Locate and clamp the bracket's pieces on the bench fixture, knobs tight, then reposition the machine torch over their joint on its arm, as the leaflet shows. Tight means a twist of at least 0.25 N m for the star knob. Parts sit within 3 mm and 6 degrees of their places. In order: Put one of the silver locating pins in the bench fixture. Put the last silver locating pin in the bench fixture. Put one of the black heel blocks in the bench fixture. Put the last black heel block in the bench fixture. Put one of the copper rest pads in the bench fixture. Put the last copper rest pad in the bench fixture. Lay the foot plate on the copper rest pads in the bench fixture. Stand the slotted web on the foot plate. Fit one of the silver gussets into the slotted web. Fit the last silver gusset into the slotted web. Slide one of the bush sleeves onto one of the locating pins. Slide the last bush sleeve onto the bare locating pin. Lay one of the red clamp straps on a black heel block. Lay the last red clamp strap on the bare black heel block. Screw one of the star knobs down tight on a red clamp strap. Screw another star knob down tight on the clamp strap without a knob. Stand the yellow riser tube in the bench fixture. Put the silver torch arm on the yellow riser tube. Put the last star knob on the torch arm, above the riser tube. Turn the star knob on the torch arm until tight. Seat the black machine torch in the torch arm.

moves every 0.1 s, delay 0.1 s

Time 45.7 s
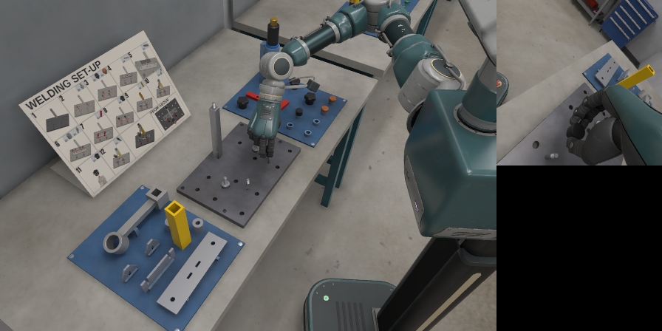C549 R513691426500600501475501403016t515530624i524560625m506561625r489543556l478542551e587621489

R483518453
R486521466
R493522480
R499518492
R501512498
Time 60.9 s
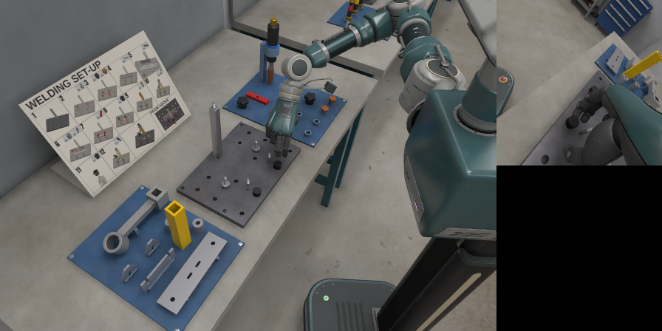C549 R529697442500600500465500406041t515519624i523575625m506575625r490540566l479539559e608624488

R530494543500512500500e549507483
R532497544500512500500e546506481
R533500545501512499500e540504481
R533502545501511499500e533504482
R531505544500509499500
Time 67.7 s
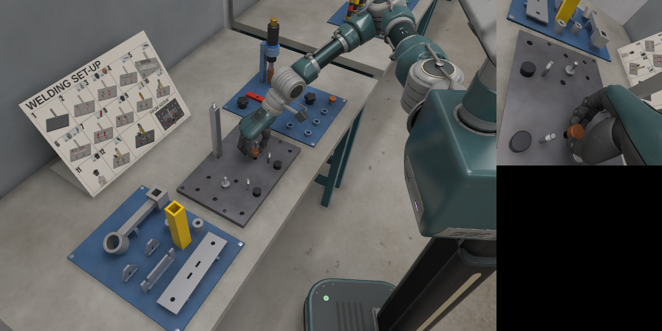C549 R506705441500600500411500454016t515530624i524560625m507562626r490543556l478541551e592623489

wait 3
R502500499
hold
R502499499
hold
Rt501514496
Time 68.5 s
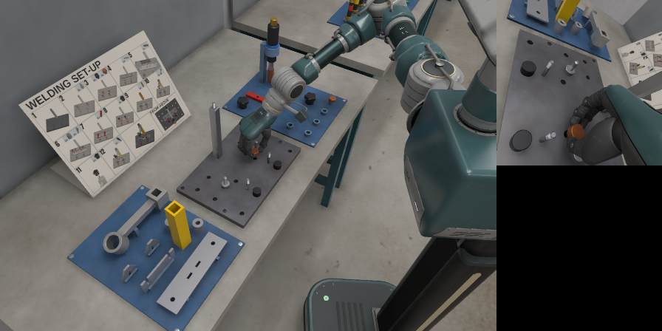C549 R506705442500600500411500454016t515530624i524560625m507562626r490543556l478541551e592623489

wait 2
R501500498
R502502498
R502504498
R502505499
R501504499
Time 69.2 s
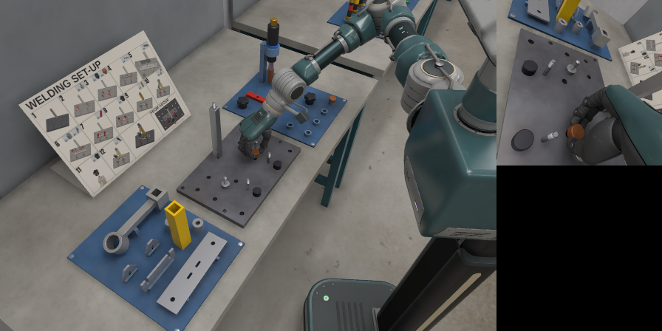C549 R506706441500600500411500454016t515530624i524560625m507562626r490543556l478541551e592623489

R501503499
R501503499
R501504498t502515496m499491496
R501505499t502517495i499493498m499490495
R501499499t502519494i499492497m499489495
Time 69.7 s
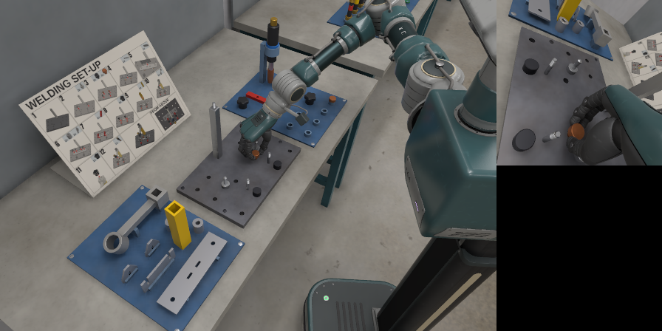C549 R506707441500600500411500453016t515530624i524560625m506562625r490543556l478541551e591623489

hold
Ri498491497
hold
hold
hold
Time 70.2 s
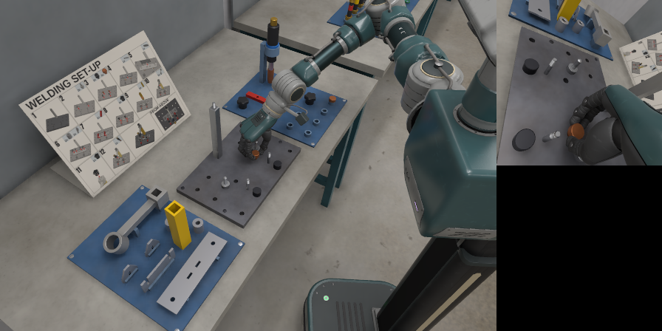C549 R506707441500600500411500454015t516531624i524560625m506562625r490543556l478541551e592623489

R501499499t501514496i499494498m500491496
R501497499t501513496
R501495500m500491497
R500497499m500492497
R500501499
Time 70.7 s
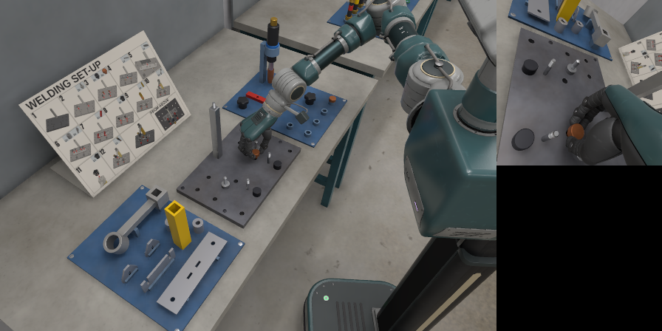C549 R506706442500600500411500454016t516530624i524560625m506562625r490543556l478541551e592623489

R500503498
R501503499
R501503499
R501503500
R501504500t500515496m500491496
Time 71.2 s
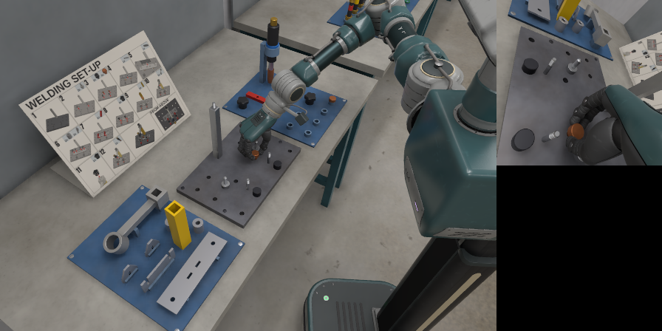C549 R506707441500600500411500454016t516530624i524560625m506562626r490543556l478541551e591623489

R501503499t499514496
R502504498
R502505498
R502504499
R501503499t501515495i499493498
